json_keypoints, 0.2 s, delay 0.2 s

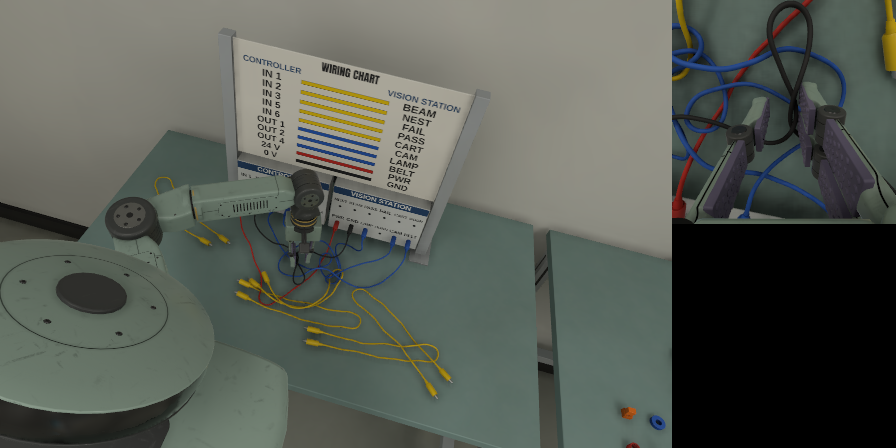R 708 -70 39, 0 -1 -100, -31 95 -1, 24. Base. Camera -32 -233 1041, 66 8 -75, 24 -96 12
{"arm": {"points": [707.9, -69.1, 158.8, 714.5, -90.9, 38.9, 700.8, -48.8, 38.7]}, "base": [0.0, 0.0, 0.000]}

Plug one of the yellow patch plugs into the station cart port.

{"arm": {"points": [675.2, -42.6, 191.4, 689.9, -60.5, 71.6, 670.9, -20.6, 71.4]}}
